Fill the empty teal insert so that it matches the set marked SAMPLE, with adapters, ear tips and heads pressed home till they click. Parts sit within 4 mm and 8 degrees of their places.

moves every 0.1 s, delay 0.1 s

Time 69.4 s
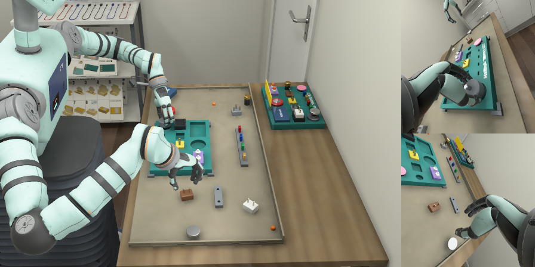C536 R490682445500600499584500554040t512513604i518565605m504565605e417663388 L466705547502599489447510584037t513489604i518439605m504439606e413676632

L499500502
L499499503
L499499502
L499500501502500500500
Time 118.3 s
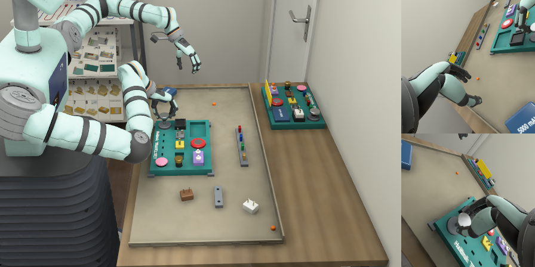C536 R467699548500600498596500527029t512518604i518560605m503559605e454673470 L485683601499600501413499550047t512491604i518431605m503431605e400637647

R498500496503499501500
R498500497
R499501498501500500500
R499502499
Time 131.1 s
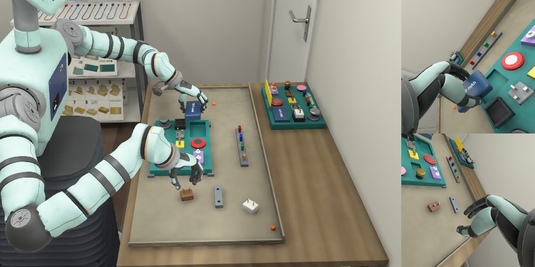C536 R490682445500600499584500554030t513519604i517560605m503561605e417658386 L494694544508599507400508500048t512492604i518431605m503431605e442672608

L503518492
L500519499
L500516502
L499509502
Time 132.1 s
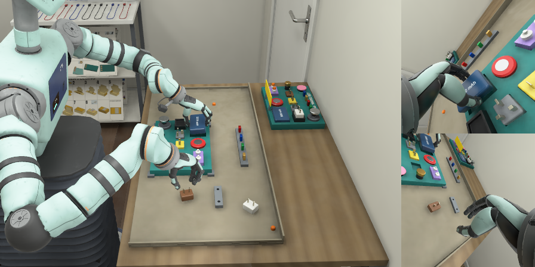C536 R490682445500600499584500554030t513519604i517560605m503561605e416658386 L496703541509599507400509498048t512492604i518431605m503431605e441677606

hold
L499498501t503474495i499518497
hold
hold
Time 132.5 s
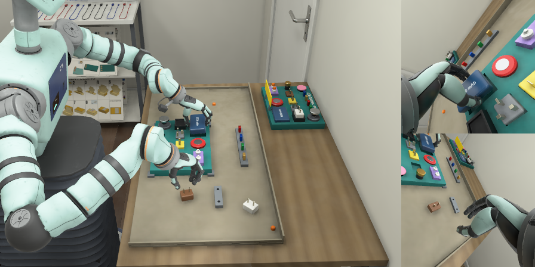C536 R490682445500600499584500554030t513519604i517560605m503561605e416658386 L496704541509599507400509498048t513492604i518431605m503431605e441677606

L500500501501498500500
L500502501502497500500
L499502500
L499502500
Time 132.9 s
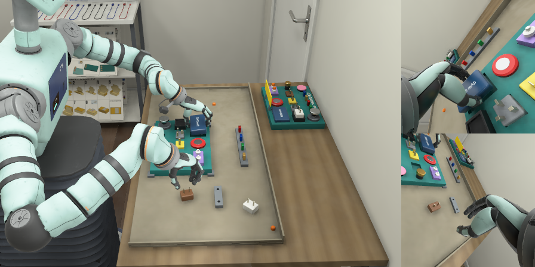C536 R490682445500600499584500554030t513519604i517560605m503561605e416658386 L496705541509599509401509495048t513492604i518431605m503431605e441678605

L498501499
L496499498
L496499499499500500500
L498500500499500501500
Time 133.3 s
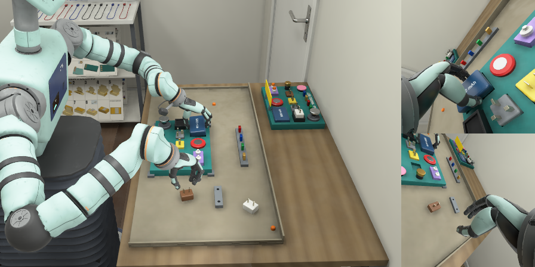C536 R490682445500600499584500554030t513519604i517560605m503561605e416658386 L496706540509599509401509495048t513492604i518431605m503431605e441678605

L500501501497500504500
L501502501495500506500
L501502502496500506500
L501501502497500505500
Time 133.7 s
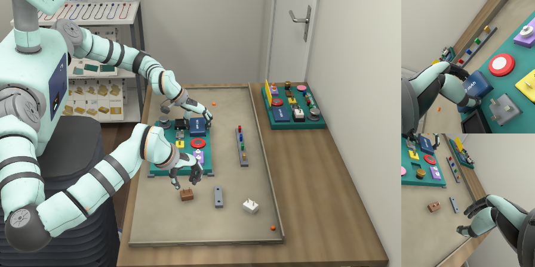C536 R490682445500600499584500554030t513519604i517560605m503561605e416658386 L496707541501600503400501495048t512492604i518431605m503430605e441678606

hold
L500499502
hold
hold
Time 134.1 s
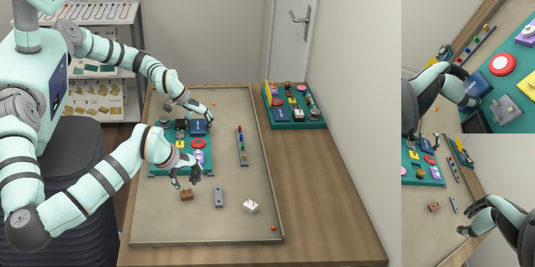C536 R490682445500600499584500554030t513519604i517560605m503561605e416658386 L496708541499600502400499495049t513492604i518431605m503431605e440678606

hold
R507501503500498500500 L499499500t501487499i499509499m501505499
R516504505500497500500t500497500i500503500m500502500 L499500500t500499500i500500501m500501500
R527509506500495500500t500494500i500506500m500505500 Lt500501500i500499500m500499500
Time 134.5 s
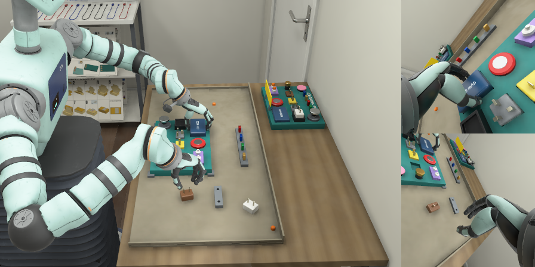C536 R493683446500600499583500556031t513518604i517561605m503561605e420660388 L496708541499600502400499495050t513493604i518431605m504430605e440678606

R536514508500494500500e530521524 Lt500501500i500499500m500498500
R541518511500493499500e533523530 L499497501t500501500i500498500m500498500
R542520512500493499500 L499495501t500502500i500497500m500497500
R542520511499493499500 L499488501t500507500i500493500m500493500
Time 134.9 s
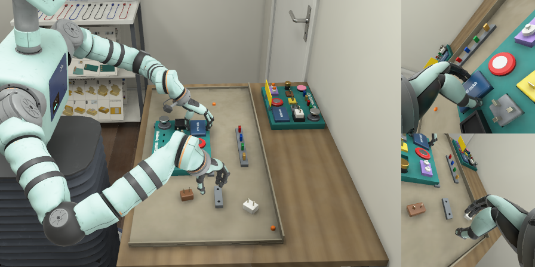C536 R511691450499600500577501564040t512513604i517566605m503566605e433668400 L497708541499600502400499495055t513495604i518428606m503428605e441678606

R542519510499493499500 L498480502m500495500
R540519509500493498500 L497476510499502501500t500503500
R537518508500494498500 L496475521499505501500m500499500
R527514506499496499500 L493479533500509500500t500499500
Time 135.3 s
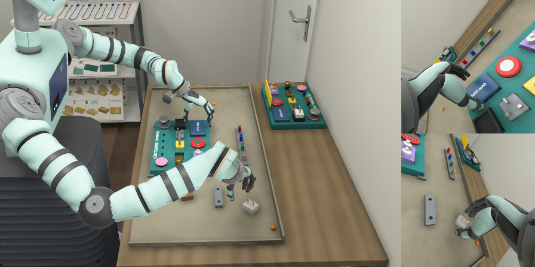C536 R529700453499600500569500572041t512513604i517566605m503566605e446669415 L496698545498600501400498499065t513500604i518422605m503423605e440673611

R516509504499497499500 L490483543500512500500t500499500
R506503502 L489484548499513500500
L490485549499513500500
R499498500 L491486548500513501500
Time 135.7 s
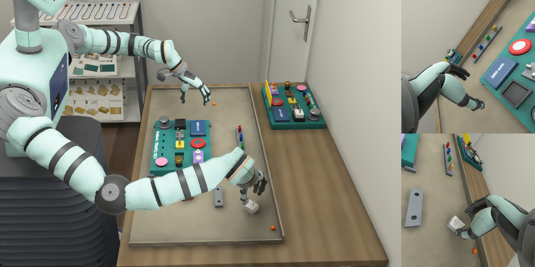C536 R534703455500600499567501574041t512513604i517566605m503566605e449669420 L492692565499600501402499518065t513500604i518422605m503423605e427666629

L492486548500512501500
L492486549500512500500
L492486549500513500500
L491486547500513500500e468485516
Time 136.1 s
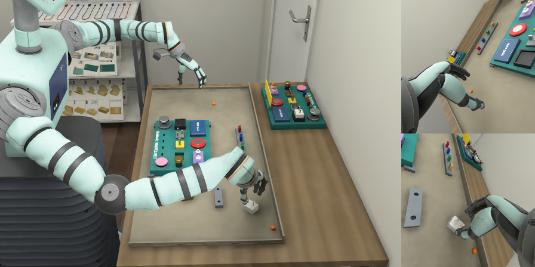C536 R534703455500600499567501574041t512513604i517566605m503566605e450669420 L488686587499600501407499537065t513500604i518422605m503423605e410656642

L491486542500511500500
L494491532500508500500
L496496521501506501500
L498498510501503501500
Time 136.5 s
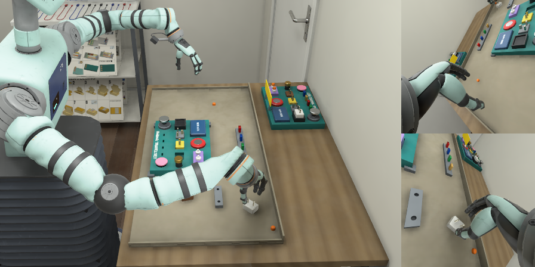C536 R534703455500600499567501574041t512513604i517566605m503566605e450669420 L485683601499600500413499549065t513500604i518422605m503423605e401652646

hold
hold
hold
L498499500
R499500499
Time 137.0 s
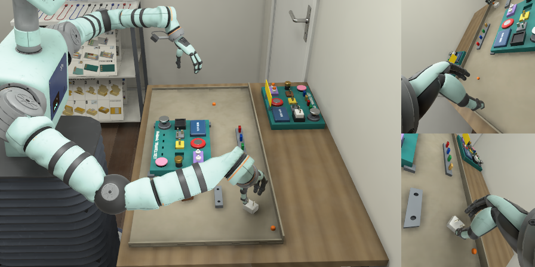C536 R534703455500600499567501574041t512513604i517566605m503566605e450669420 L485683602499600501413499550065t513500604i518422605m503423605e400652646

R499506499
R499513499
R498516499500500499500
R498515498
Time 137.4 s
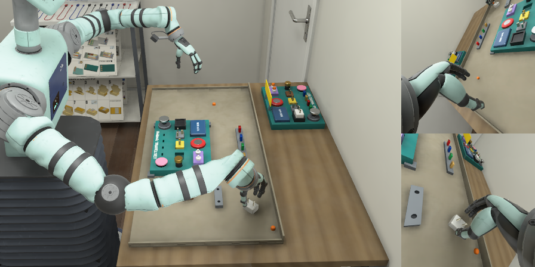C536 R534707455500600499567500574041t512513604i517566605m503566605e449671421 L485683602499600501413498550065t513500604i518422605m503423605e400652646

R498508498
hold
R499499500
Rt500503500i500497500m500498500
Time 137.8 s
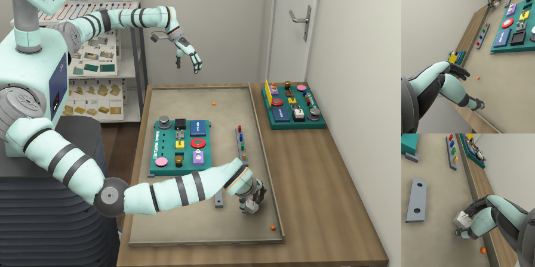C536 R534711454501600499567500574041t512513604i517566605m503566605e448672421 L485683602499600501413498550065t513500604i518422605m503423605e400652646

Rt500506500i500495500m500495500
R499499500i500495500
Rt500504500i500494500m500495500
Rt500504500i500495500m500496500
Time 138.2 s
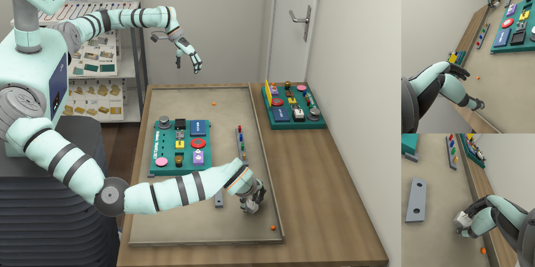C536 R534711454501600499567500574031t513518604i517562605m503561605e448672422 L485683602499600501413498550065t513500604i518422605m503423605e400652646

Ri500494500m500496500
Rt500503500i500494500m500496500
Rt500499500i500499500m500495500
Rt501507499i500495499m500499500
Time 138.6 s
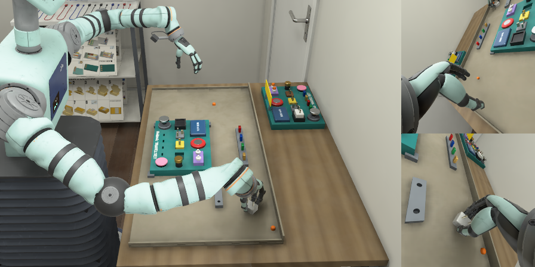C536 R534711454501600499567500574026t513519605i517557606m503557605e448672422 L485683602499600501413498550065t513500604i518422605m503423605e400652646

Rt501515496i500491497m500498499
Rt502522494i500487496m501496498
Rm501495498
Rt502520494i499486496m500493498
